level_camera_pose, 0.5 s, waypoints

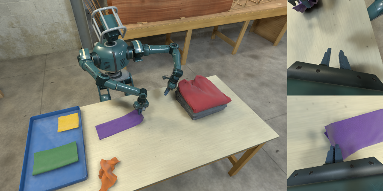R -31 1083 902, -13 99 -6, -91 -14 -39, 4. L 188 1011 1060, -40 91 -14, 14 21 97, 26. Base. Camera 1938, 0 70 71, 100 0 0
R492771475487599494409486461004 L547753515460591486514521597026 B500500500

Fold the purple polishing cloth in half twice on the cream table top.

R486760473488599494409486461000
